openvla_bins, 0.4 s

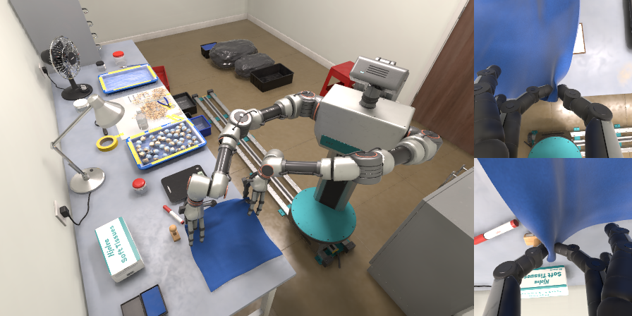R -196 277 1102, -25 76 59, 48 63 -61, 3, tips 0 -13 144, 23 77 145, 0 8 144, -23 78 146. L 43 180 1195, -44 74 51, -38 -67 64, 3, tips 0 13 144, 23 -77 145, 0 -8 144, -23 -77 145. Base. Camera 1084, 0 -69 -72

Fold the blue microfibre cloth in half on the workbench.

128 126 126 128 127 127 0 128 128 128 128 128 128 128 128 128 128 129 127 127 126 125 128 129 129 0 128 128 128 128 128 128 128 129 127 128 128 128 128 128 128
